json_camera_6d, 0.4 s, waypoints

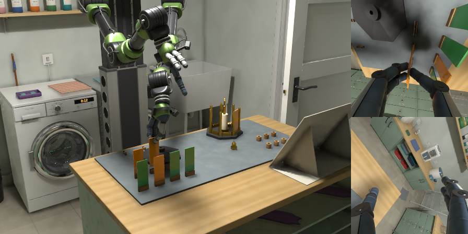R 23 -123 1222, 41 78 -47, -8 -48 -87, 126, tips 0 -75 146, 12 74 147, -12 74 147. L -84 89 1497, -25 93 26, 52 35 -78, 0, tips 0 7 145, 12 -8 147, -12 -9 146. Base. Camera 1573, -2 -95 -32
{"right": {"position": [0.023, -0.123, 1.222], "rotation": [0.909, -0.394, 0.135, -0.080, -0.484, -0.871], "gripper": 0.126, "thumb": [0.000, -0.075, 0.146], "index": [0.012, 0.074, 0.147], "middle": [-0.012, 0.074, 0.147]}, "left": {"position": [-0.084, 0.089, 1.497], "rotation": [0.815, 0.061, 0.576, 0.522, 0.355, -0.776], "gripper": 0.000, "thumb": [0.000, 0.007, 0.145], "index": [0.012, -0.008, 0.147], "middle": [-0.012, -0.009, 0.146]}, "base": [0.000, 0.000, 0.000]}

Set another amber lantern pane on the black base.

{"right": {"position": [0.023, -0.123, 1.222], "rotation": [0.910, -0.392, 0.136, -0.079, -0.485, -0.871], "gripper": 0.126, "thumb": [0.000, -0.075, 0.146], "index": [0.012, 0.074, 0.147], "middle": [-0.012, 0.074, 0.147]}, "left": {"position": [-0.009, 0.077, 1.526], "rotation": [0.780, 0.039, 0.625, 0.601, 0.229, -0.765], "gripper": 0.001, "thumb": [0.000, -0.013, 0.134], "index": [0.012, 0.009, 0.139], "middle": [-0.012, 0.006, 0.139]}, "base": [0.000, 0.000, 0.000]}
